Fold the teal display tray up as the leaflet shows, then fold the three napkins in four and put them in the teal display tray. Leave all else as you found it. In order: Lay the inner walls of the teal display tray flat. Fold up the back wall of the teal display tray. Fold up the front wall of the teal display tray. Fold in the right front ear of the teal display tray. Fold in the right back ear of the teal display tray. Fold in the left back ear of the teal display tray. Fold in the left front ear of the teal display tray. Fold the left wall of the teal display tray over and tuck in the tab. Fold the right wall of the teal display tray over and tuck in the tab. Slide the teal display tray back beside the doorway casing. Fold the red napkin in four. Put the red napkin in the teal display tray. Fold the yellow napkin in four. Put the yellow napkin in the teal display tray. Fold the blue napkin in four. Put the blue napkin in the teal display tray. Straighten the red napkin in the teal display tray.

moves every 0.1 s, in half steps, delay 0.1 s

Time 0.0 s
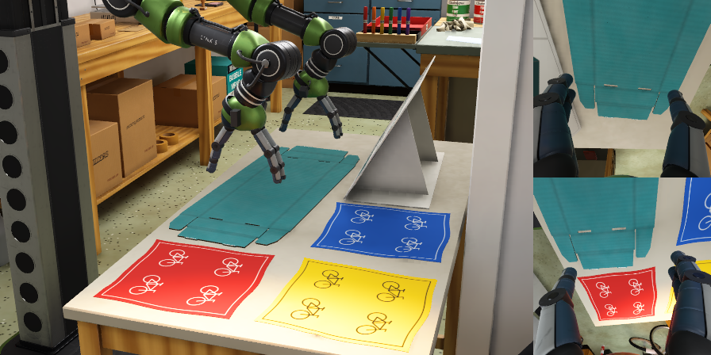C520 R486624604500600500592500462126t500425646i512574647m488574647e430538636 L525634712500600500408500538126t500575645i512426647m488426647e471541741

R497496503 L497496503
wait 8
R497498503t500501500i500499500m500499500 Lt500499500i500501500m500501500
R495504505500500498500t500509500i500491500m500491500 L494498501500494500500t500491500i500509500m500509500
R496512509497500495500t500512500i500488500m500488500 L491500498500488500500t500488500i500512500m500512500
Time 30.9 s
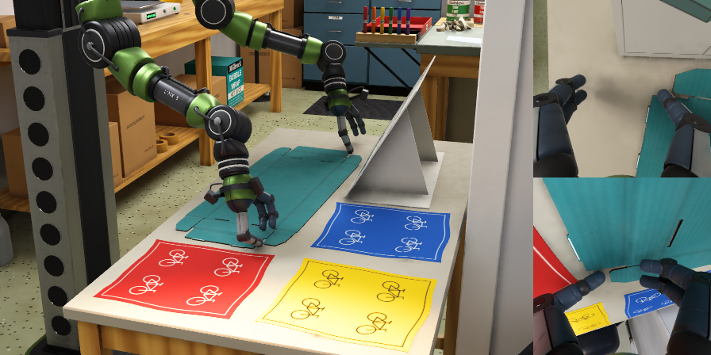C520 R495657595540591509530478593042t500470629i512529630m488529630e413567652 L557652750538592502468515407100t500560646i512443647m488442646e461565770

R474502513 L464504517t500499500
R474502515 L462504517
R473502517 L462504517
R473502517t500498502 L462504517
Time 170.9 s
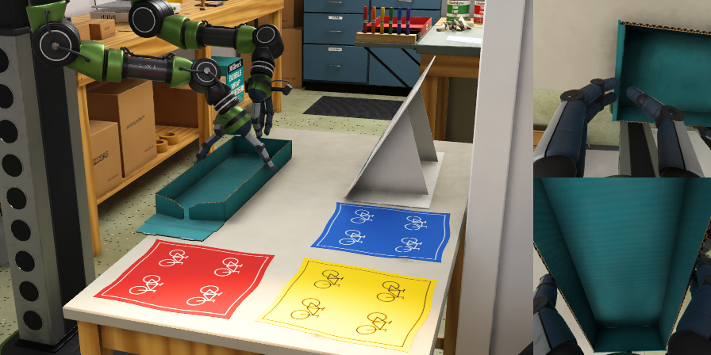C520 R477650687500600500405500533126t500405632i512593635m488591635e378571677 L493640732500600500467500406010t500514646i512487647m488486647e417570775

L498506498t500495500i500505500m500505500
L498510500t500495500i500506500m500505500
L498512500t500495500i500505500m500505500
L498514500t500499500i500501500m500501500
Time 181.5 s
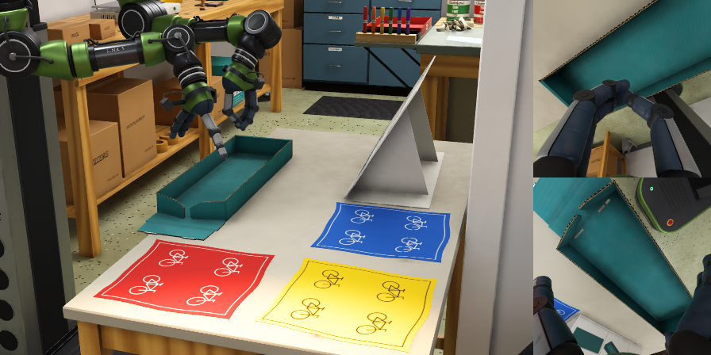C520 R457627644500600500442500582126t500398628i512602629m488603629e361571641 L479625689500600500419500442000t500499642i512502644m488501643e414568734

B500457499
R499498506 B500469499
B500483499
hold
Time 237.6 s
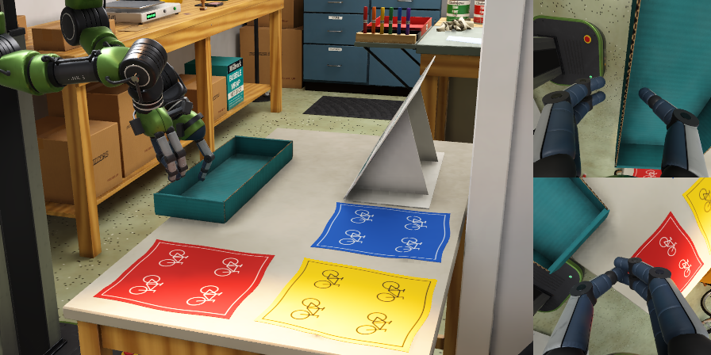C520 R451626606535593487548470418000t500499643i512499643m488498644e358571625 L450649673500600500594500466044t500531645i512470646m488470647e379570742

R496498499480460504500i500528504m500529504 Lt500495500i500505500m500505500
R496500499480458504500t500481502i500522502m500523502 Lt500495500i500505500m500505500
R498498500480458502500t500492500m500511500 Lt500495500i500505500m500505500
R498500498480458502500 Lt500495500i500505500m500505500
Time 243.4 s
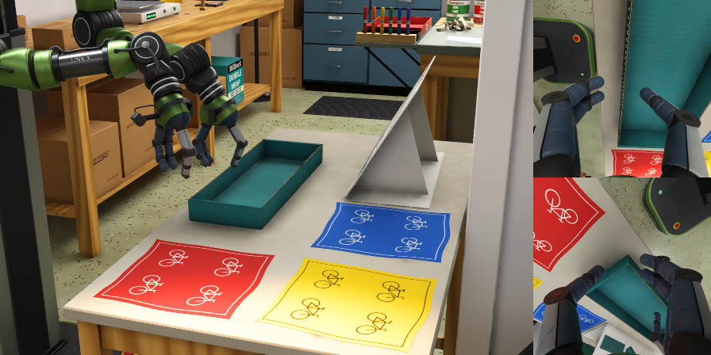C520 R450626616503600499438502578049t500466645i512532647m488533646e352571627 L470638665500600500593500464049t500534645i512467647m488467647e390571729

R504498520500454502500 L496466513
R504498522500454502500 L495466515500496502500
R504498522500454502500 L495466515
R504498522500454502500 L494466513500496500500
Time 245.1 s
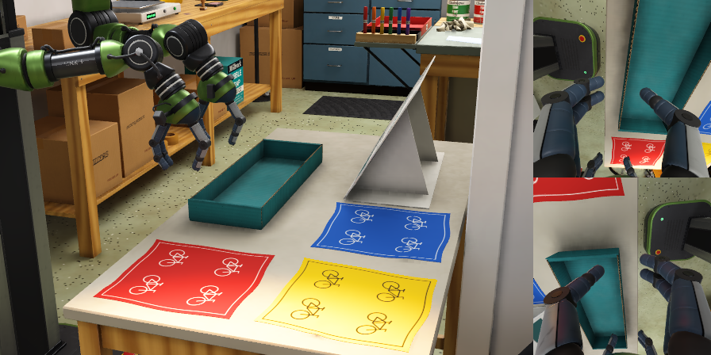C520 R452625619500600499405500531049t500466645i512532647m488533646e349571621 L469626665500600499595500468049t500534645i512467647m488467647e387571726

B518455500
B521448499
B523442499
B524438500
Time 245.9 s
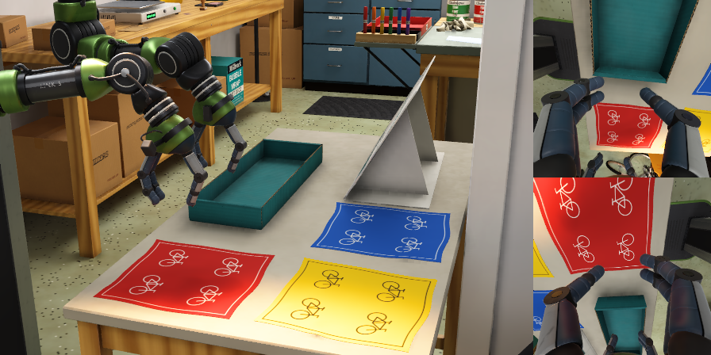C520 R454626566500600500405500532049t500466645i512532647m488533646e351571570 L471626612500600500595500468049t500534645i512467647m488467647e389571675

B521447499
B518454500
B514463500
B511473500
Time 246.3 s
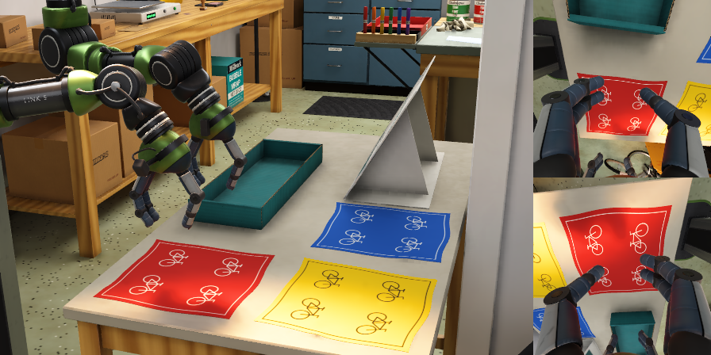C520 R455626544500600500405500532049t500466645i512532647m488533646e351571549 L471626590500600500595500468049t500534645i512467647m488467647e390571654

B507483500
hold
hold
hold
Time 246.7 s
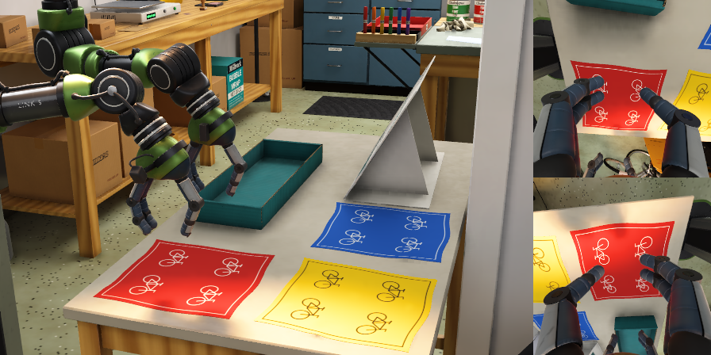C520 R455626540500600500405500532049t500466645i512532647m488533646e352571544 L471626586500600500595500468049t500534645i512467647m488467647e390571650

hold
hold
L499500496
hold
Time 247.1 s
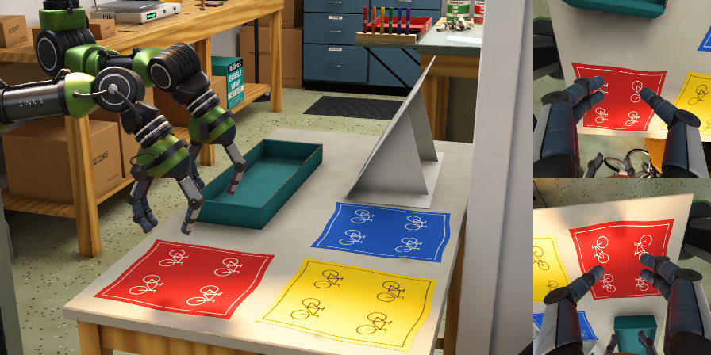C520 R455626540500600500405500532049t500466645i512532647m488533646e352571544 L471626587500600500595500468049t500534645i512467647m488467647e390571650

hold
hold
R498500502 L498500502
R498508498 L498506498
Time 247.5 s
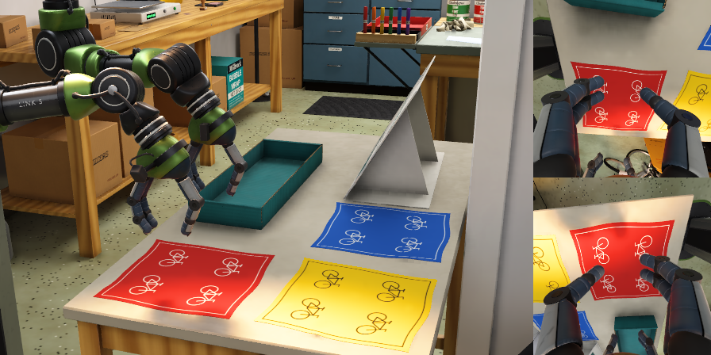C520 R455626540500600500405500532049t500466645i512532647m488533646e352571544 L471626587500600500595500468049t500534645i512467647m488467647e390571650

R495518495 L497516494
R495532493 L492532491
R492544491 L492544487
R492552487 L489552484500500500500
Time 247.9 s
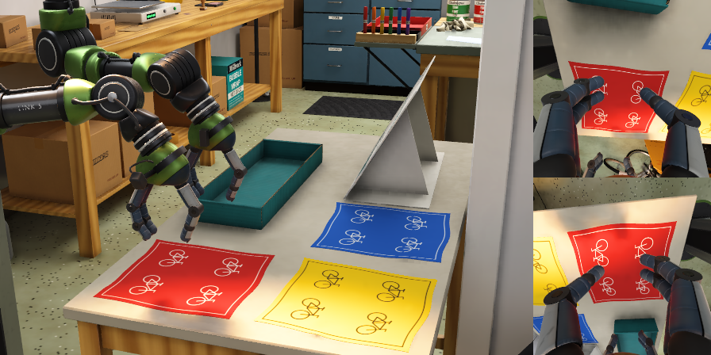C520 R455629539500600500405500532049t500466645i512532647m488533646e351571544 L471629586500600500595500468049t500534645i512467647m488467647e390571649

R491556485500500502500 L488554480
R492558487 L488556480
R494558489 L488558482500500500500
R494556491 L488558482
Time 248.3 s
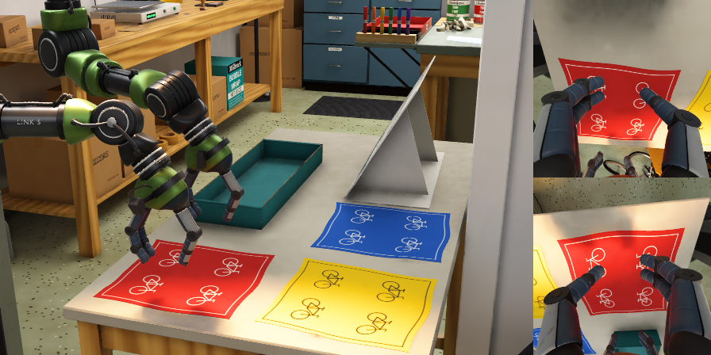C520 R453639537499600500405499532049t500466645i512532647m488533646e352571544 L469639582499600500595501468049t500534645i512467647m488467647e392571648

R494556491500498500500 L489558486
R495556493 L492558489
R495556495 L493556493500500500500
R498546498 L495546497
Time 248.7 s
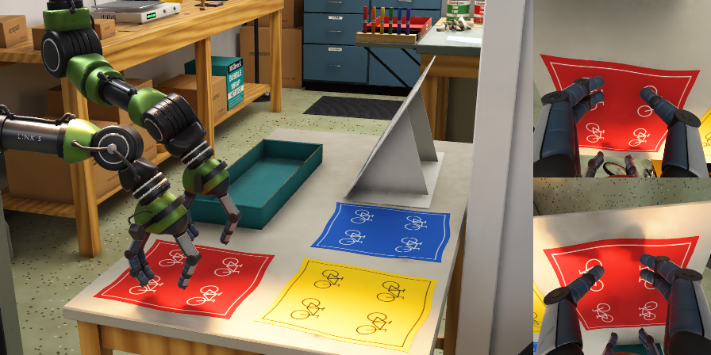C520 R453650535498600500405498531049t500466645i512532647m488533646e354571544 L468651580499600501595501468049t500534645i512467647m488467647e394571645

R498532500 L498532498
R500518500 L500518500
hold
hold
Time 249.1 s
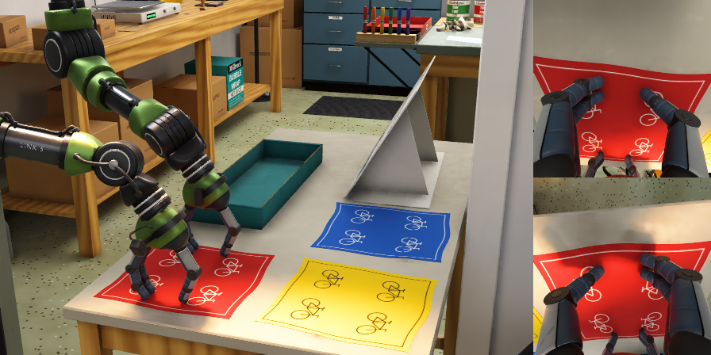C520 R453655535499600500405499531049t500467645i512533647m488533646e355571544 L468655579499600501595501468049t500533645i512467646m488467647e396571644

Lt500501501
R498502500
Rt500503500i500496500m500496500 Lt500497500i500504500m500504500
Rt500504500i500495500m500495500 Lt500495500i500505500m500505500
Rt500504500
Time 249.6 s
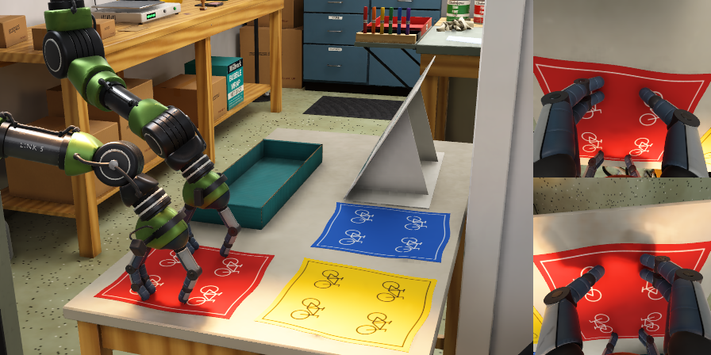C520 R453655535499600500405499531047t500467645i512532647m488531646e355571544 L468654579499600500595501468047t500532645i512468646m488468647e396571644

Rt500504500i500495500m500495500 L496504503t500496500i500505500m500505500
Rt500504500i500495500m500495500 Lt500496500i500505500m500505500
Rt500504500i500495500m500495500 Lt500496500m500505500
Rt500504500i500495500m500495500 Lt500496500i500505500m500505500
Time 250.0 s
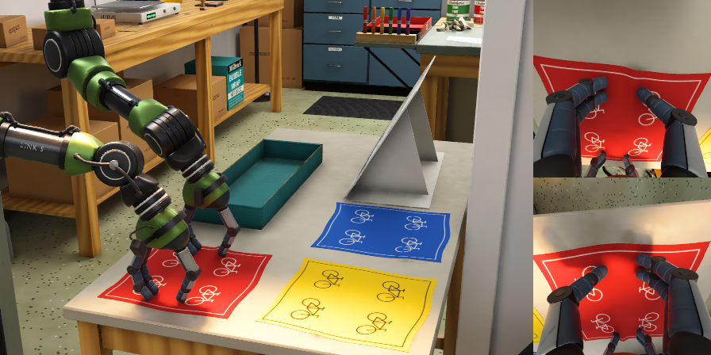C520 R453655535499600500405499531038t500472645i512527646m488526646e355571544 L468654579499600500595501468037t500528645i512473646m488474646e396571644

Rt500504500i500495500m500495500 Lt500496500i500504500m500505500
Rt500504500i500495500m500495500 Lt500496500i500504500m500505500
Rt500504500i500496500m500495500 Lt500496500i500504500m500505500
Rt500504500i500496500m500495500 Lt500496500i500504500m500505500
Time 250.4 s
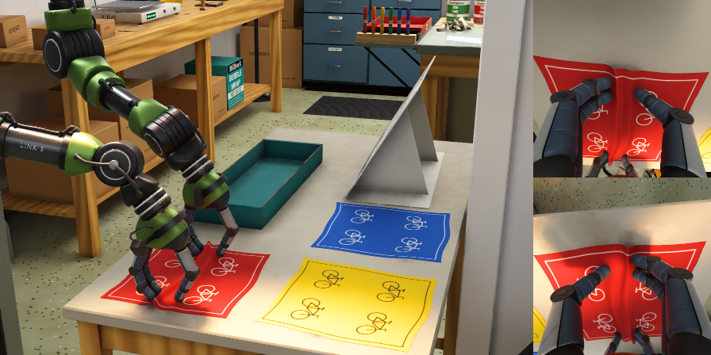C520 R453655535499600500405499531027t500476645i512521646m488520646e355571544 L468655579499600500595501468027t500524645i512478646m488480646e396571644

Rt500504500i500496500m500495500 Li500504500m500504500
Rt500504500i500496500m500495500 Lt500496500i500504500m500504500
Rt500504500i500496500m500495500 Li500504500m500504500
Rt500504500i500496500m500495500 Lt500497501i500504501m500504501
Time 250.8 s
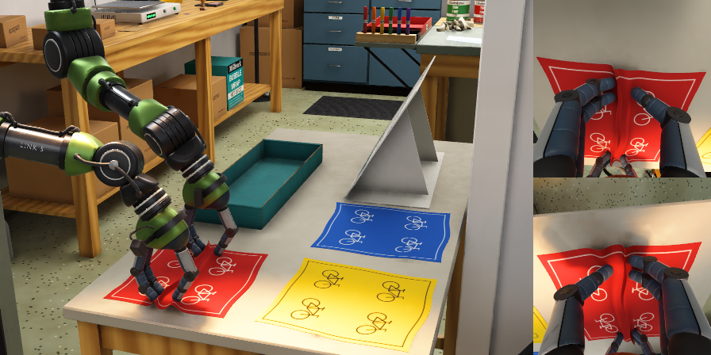C520 R453655535499600500405499531020t500479645i512517646m488515646e355571544 L468655579499600500595501468020t500520645i512482646m488484646e396571644

Rt500504500i500496500m500495500 Lt500497501i500504501m500504501
Rt500504500i500496500m500495500 Lt500497500i500504500m500505500
Rt500504500i500496500m500495500 Lt500495500i500505500m500506500
Rt500504500i500496500m500495500 Lt500495500i500505500m500506500
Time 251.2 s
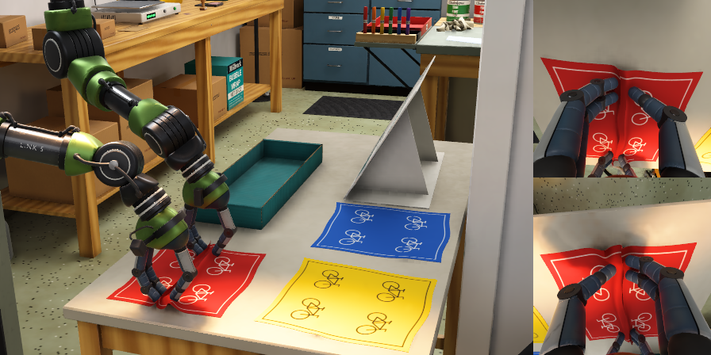C520 R453655535499600500405499531011t500484645i512512646m488510646e355571544 L468654579499600500595501468012t500517645i512487647m488489647e396571644

Rt500504500i500496500m500495500 Li500505500m500505500
Rt500504500i500496500m500495500 Lt500496500i500505500m500505500
Rt500504500i500496500m500495500 Lt500496500i500505500m500506500
Rt500505500i500495500m500494499 Lt500496500i500505500m500506500
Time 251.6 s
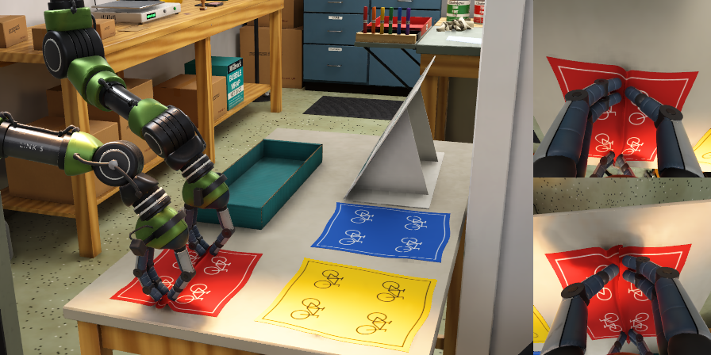C520 R453654535499600500405499531003t500487645i512508647m488507647e355571544 L468654579499600500595501468002t500512645i512492647m488493647e396571644

Rt500505500i500495500m500494499 Lt500496501i500506500m500506500
Rt500500499i500494500m500498499 Lt500499500i500506499m500502499
Rt500500499i500493499 Lt500498499i500503499m500503499
Rt500504498i500496498m500495498 Lt500494497i500505497m500507497
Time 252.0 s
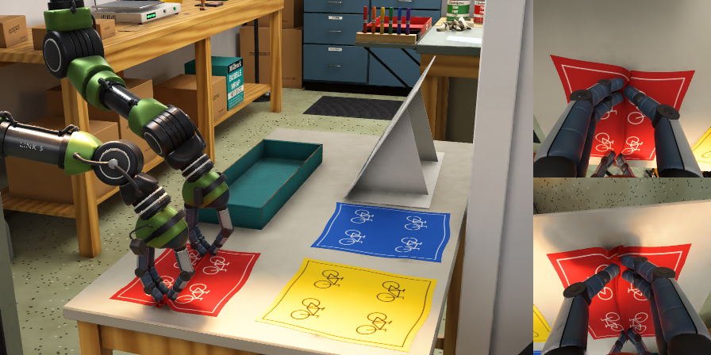C520 R453654535499600500405499531002t500487646i512506648m488506648e355571544 L468654579499600500595501468000t500511646i512494648m488496648e396571644

Rt500508497i500496497m500493497 Lt500491497i500507497m500509497
Rt500511497i500495497m500491497 Lt500490497i500508497
Rt500510497 Lt500491497m500508497
hold
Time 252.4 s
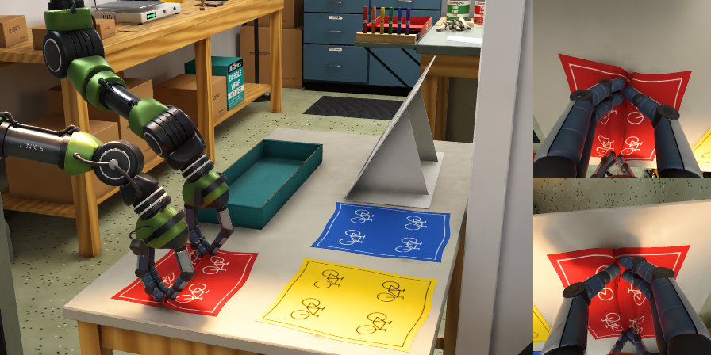C520 R453654535499600500405499531000t500489645i512505647m488506648e355571544 L468654579499600500595501468000t500509646i512495647m488497647e396571644

hold
R496500501m500491496 L498500502
R496494501 L498494502
R496484499 L498482502
R498474498 L498472502
R498464498 L498464502
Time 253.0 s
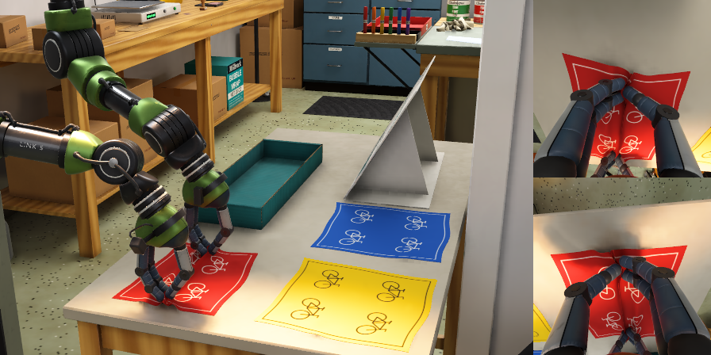C520 R453653535499600500405498531000t500491645i512504647m488505647e354571544 L468653579499600500595501468000t500509646i512496647m488497648e395571645

R498462500 L496462503
R498460500 L498462502
R498460500 L498462502
R498462500 L500462502
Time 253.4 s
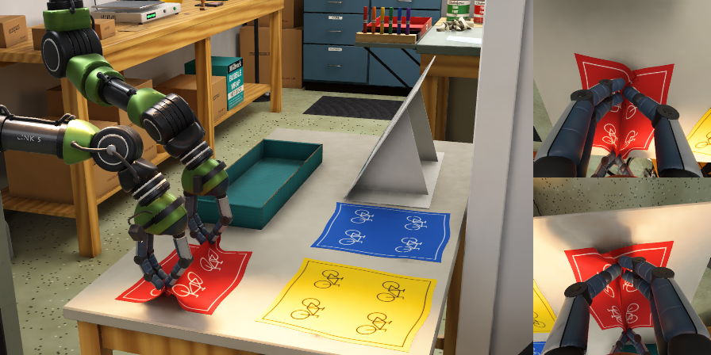C520 R453647535499600500405499531000t500491645i512504647m488505647e353571544 L468647579499600500595501468000t500509646i512496647m488497648e394571646

R498462500 L500462502
R498462500 L500462502
R498462500 L500462502
R498464500 L500462502
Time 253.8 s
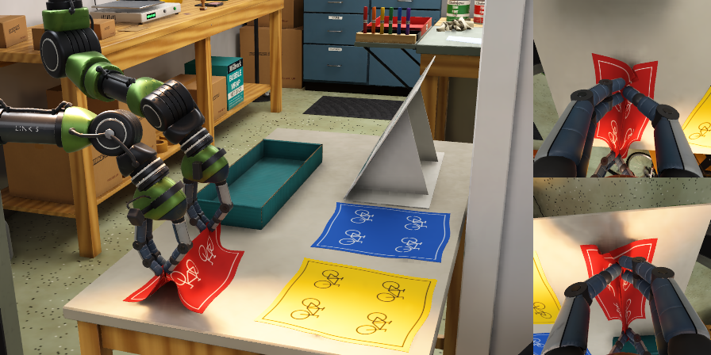C520 R453641535499600500405499531000t500491645i512504647m488505647e351571544 L468641579499600500595501468000t500509646i512496647m488497648e393571647

R498464500 L500462500
R498464500 L500462502
R500462500 L498464502
R500462500 L498464502
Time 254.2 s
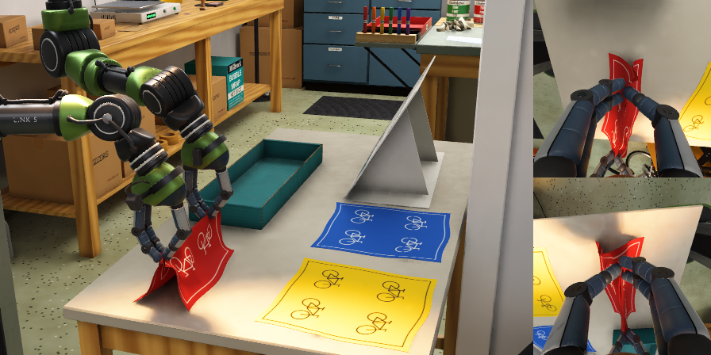C520 R453634535499600500405499531000t500491645i512504647m488505647e351571544 L468634579499600500595501468000t500509646i512496647m488497648e393571647

R500462500 L498464502
R498462500 L498464502
R498464498 L498464502
R498470498 L498472500
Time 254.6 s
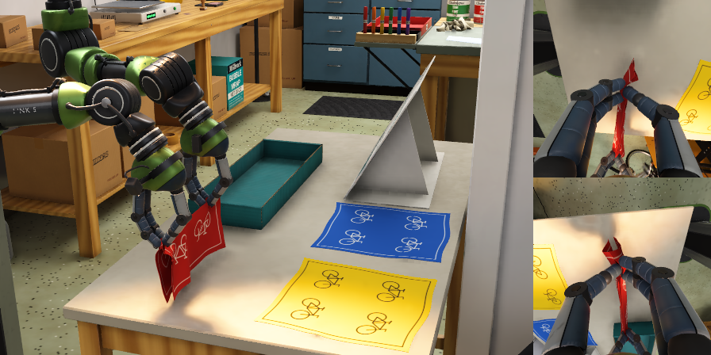C520 R453627535499600500405499531000t500491645i512504647m488505647e350571544 L468627579499600500595501468000t500509646i512496647m488497648e392571647

R500478498 L498478500
hold
hold
R498498500
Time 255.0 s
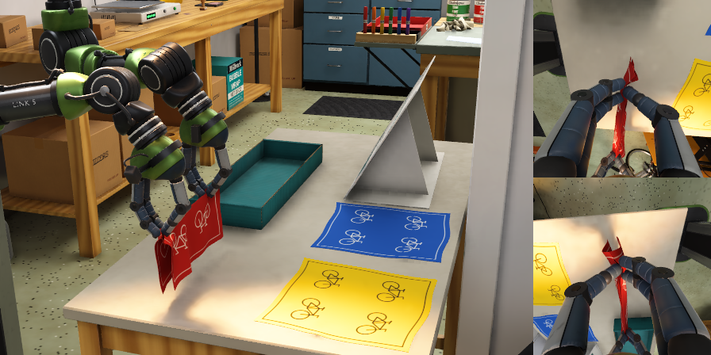C520 R453624535499600500405499531000t500491645i512504646m488505647e351571544 L468624579499600501595501468000t500509646i512496647m488497648e392571647

R498498500
hold
hold
hold
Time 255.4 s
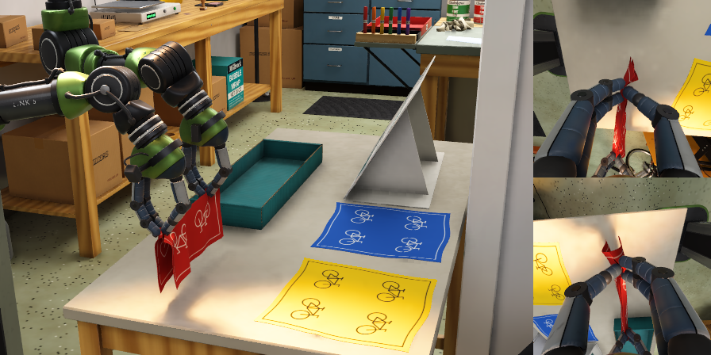C520 R453624535499600500405499531000t500491645i512504646m488505647e351571544 L468624579499600501595501468000t500509646i512496647m488497648e393571647

hold
hold
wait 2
R492500501 L493498503
R487500505 L487498506
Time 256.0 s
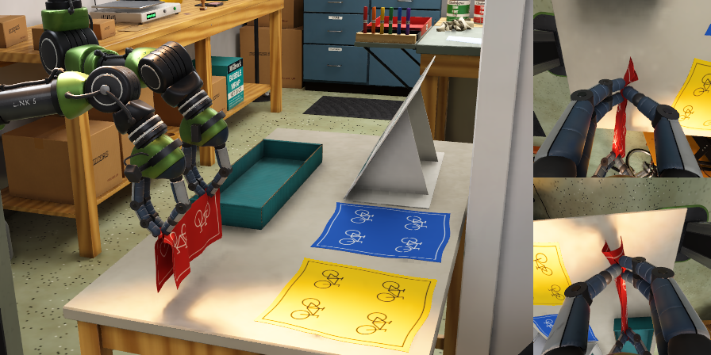C520 R453624535499600500405499531000t500491645i512504646m488505647e351571544 L468624579499600501595501468000t500509646i512496647m488497648e392571647

R475500509 L476498511
R467500510 L468498512
R459500512 L462500513
R459498512500500498500 L460500514
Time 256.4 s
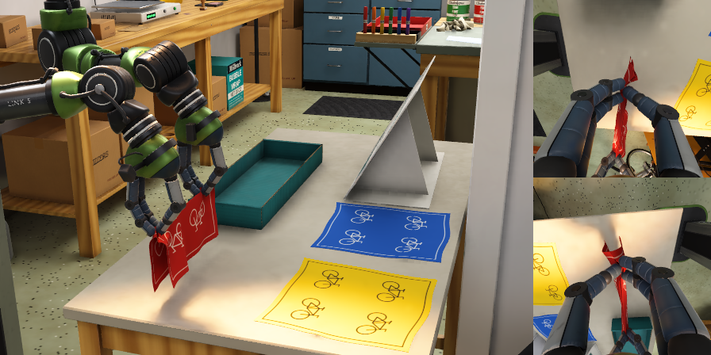C520 R449624536499600500405499531000t500491645i512504646m488505647e346571544 L464624581499600500595501468000t500509646i512496647m488497648e390571651

R460500514 L460502514500500498500
R462502515 L460500514
R460502516 L459502512
R460502514 L461500511
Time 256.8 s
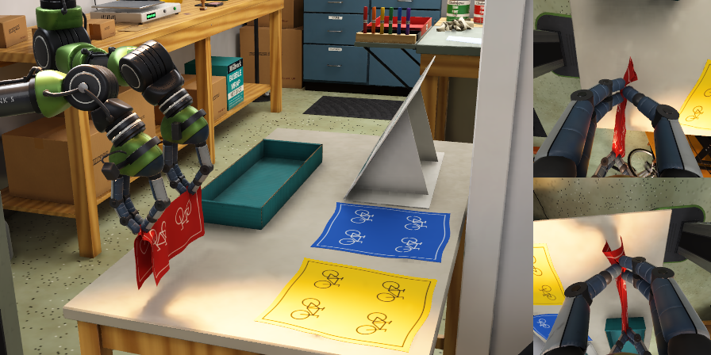C520 R443624539500600500405499531000t500491645i512504646m488505647e339570544 L458624583500600500595500468000t500509646i512496647m488497648e386571655

R464508513500500502500 L463506511500500502500
R471514509501500504500 L469512510501500506500
R489520504504500509500 L487522505502498510500
R506524499505500513500 L506526497505500513500
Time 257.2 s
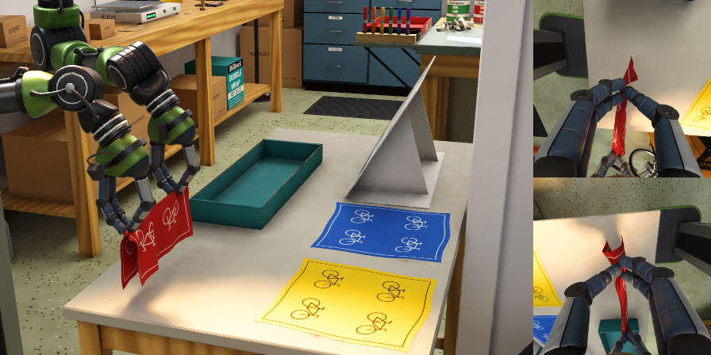C520 R437625540498600500405498531000t500491645i512504646m488505647e336569544 L452625584498600501595502468000t500509646i512496647m488497648e384570658

R523526494505500515500 L521526492505500515500
R529524491505500517500 L529524491507500517500
R533522490505500517500 L533524490505500517500
R530522488505500515500 L531522490505500515500
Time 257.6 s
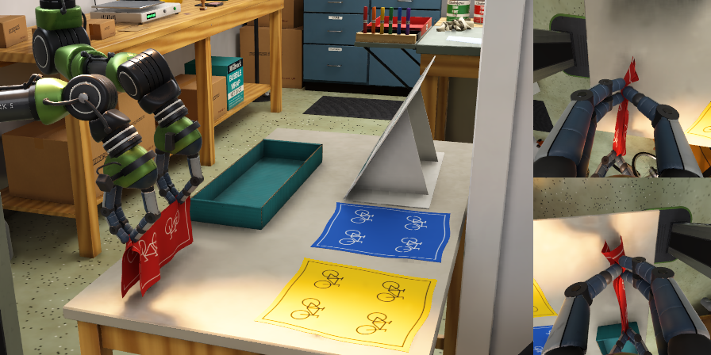C520 R440630539489599503406488531000t500491645i512504646m488505647e345571544 L455630583489599504594512469000t500509646i512496647m488497648e389571651

R528522489505500515500 L529524491505500515500
R527522491505500513500 L527524491505500513500
R527522491505502513500 L529524491505500513500
R529524491505500513500 L529524491505500513500
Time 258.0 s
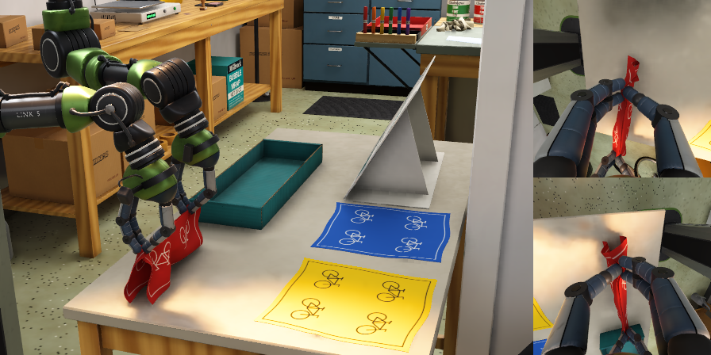C520 R445633538480598506407480530000t500491645i512504646m488504647e353571544 L459634582481598506593520469000t500509646i512496647m488497648e394571646

R531526490505500513500 L529524491505500513500
R531526490505500513500 L529524491505500513500
R528526489505500513500 L529524493505500513500
R528524489505500513500 L529522493505500513500
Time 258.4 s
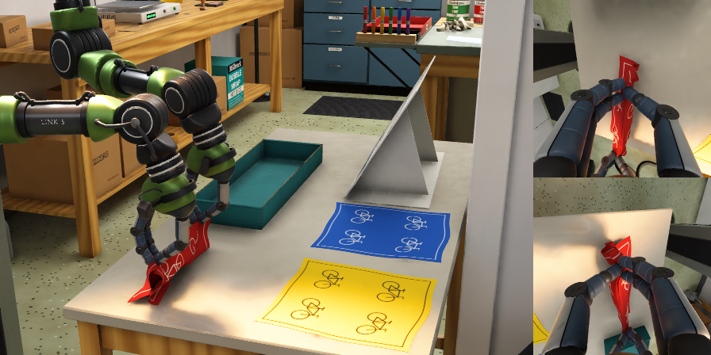C520 R450638536472596509409471530000t500491645i512504646m488504647e364571543 L465638580472596509591529470000t500509646i512496647m488497648e401570639

R527524491504500511500 L529522493504500511500
R529524491504500509500 L529522491504500509500
R527526491504500509500 L527524491504500509500
R527524491504500509500 L527524491504500509500
